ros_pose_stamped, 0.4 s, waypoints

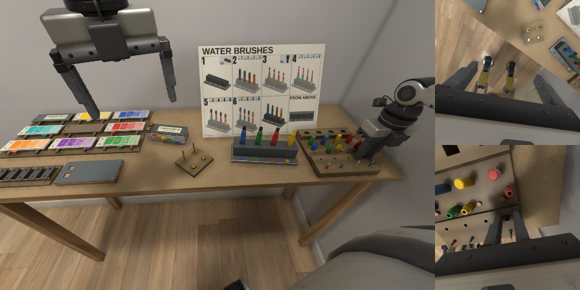R 266 -597 38, 0 0 -100, -35 -94 0, 23. L 403 -15 292, 0 0 -100, 0 -100 0, 110. Camera 114 -33 447, 65 -29 -71, -41 -91 0
right_pose: {position: {x: 0.2663, y: -0.5969, z: 0.0380}, orientation: {x: 0.984, y: -0.178, z: 0.000, w: 0.000}}
right_gripper: {position: 0.0225}
left_pose: {position: {x: 0.4030, y: -0.0154, z: 0.2922}, orientation: {x: 1.000, y: 0.000, z: 0.000, w: 0.000}}
left_gripper: {position: 0.1100}

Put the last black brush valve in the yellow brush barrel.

right_pose: {position: {x: 0.2665, y: -0.5969, z: 0.0379}, orientation: {x: 0.984, y: -0.178, z: 0.000, w: 0.000}}
right_gripper: {position: 0.0005}
left_pose: {position: {x: 0.4030, y: -0.0156, z: 0.2922}, orientation: {x: 1.000, y: 0.001, z: 0.000, w: 0.000}}
